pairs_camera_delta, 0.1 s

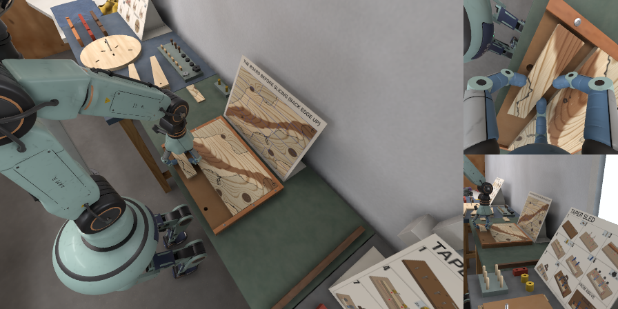R -172 15 787, -4 56 83, 83 -44 33, 43, tips 0 -32 133, 24 15 132, -24 15 132. Base. Camera 693, 0 -54 -84

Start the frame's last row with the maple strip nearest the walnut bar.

position x=-1 y=+1 z=+5 rotation rx=+0.1 ry=-0.1 rz=+0.0 grip=-15 thumb thumb_x=+0 thumb_y=+7 thumb_z=-3 index index_x=+0 index_y=-5 index_z=-1 middle middle_x=+0 middle_y=-6 middle_z=-1 | base forward=+0 left=+0 turn_left=+0.0
